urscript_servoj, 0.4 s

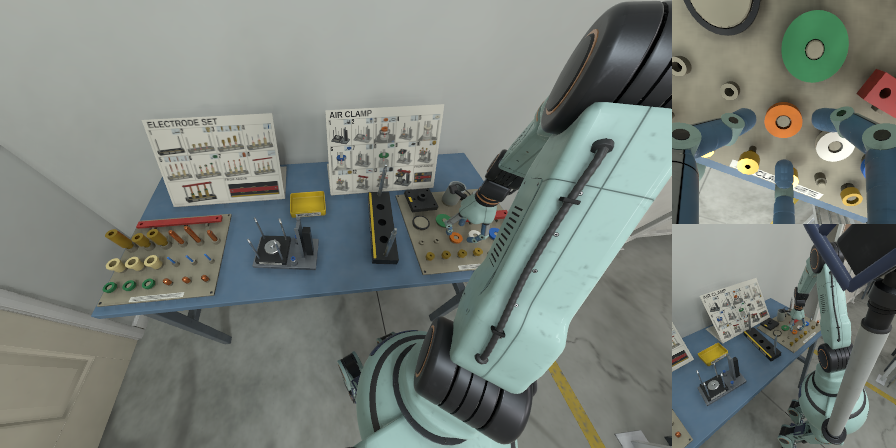R joints 53 24 116 10 35 48, 243 -351 922, -1 0 -100, -33 -94 0, 54, tips 0 -35 147, 30 18 147, -31 18 147. Torso joints 280. Base. Head -24 54. Camera 39 180 1520, 53 -24 -81, -41 -91 0
servoj([0.9327, 0.4234, 2.0318, 0.1779, 0.6190, 0.8370])
rq_move(157)
set_thumb([0.000, -0.035, 0.147])
set_index([0.030, 0.018, 0.147])
set_middle([-0.031, 0.018, 0.147])
set_torso([0.280])
set_base([0.000, 0.000, 0.0000])
set_head([-0.4194, 0.9485])

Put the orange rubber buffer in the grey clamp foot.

servoj([0.9308, 0.4322, 2.0361, 0.1814, 0.6043, 0.8351])
set_middle([-0.030, 0.017, 0.147])
